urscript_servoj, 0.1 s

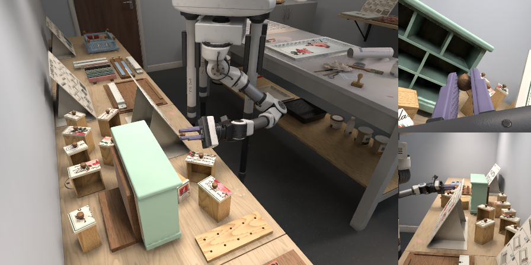R joints -106 54 105 134 47 28 29, 641 -41 180, 55 -82 13, -65 -33 68, 16. Torso joints 667. Base. Camera 1406 208 718, -81 -20 -55, -24 97 0
servoj([-1.8544, 0.9491, 1.8405, 2.3450, 0.8279, 0.4882, 0.5135])
rq_move(217)
set_torso([0.667])
set_base([0.000, 0.000, 0.0000])

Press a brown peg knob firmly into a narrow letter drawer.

servoj([-1.8548, 0.9471, 1.8391, 2.3410, 0.8260, 0.4921, 0.5156])
rq_move(255)
